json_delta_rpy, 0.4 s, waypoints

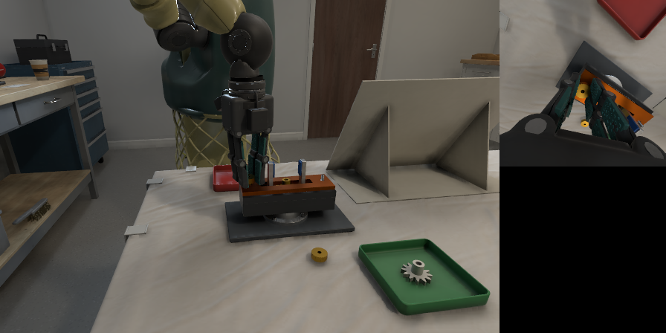R 668 -290 108, 0 0 -100, 8 100 0, 21. Base. Camera 1126 -552 334, -80 47 -37, 51 86 -1

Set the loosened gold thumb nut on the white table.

{"arm": {"position": {"x": -1.2, "y": 0.0, "z": 1.5}, "rotation": {"roll": 0.0, "pitch": 0.3, "yaw": 47.3}, "grip": 0.10}, "base": {"forward": 0.2, "left": 0.0, "turn_left": 0.0}}
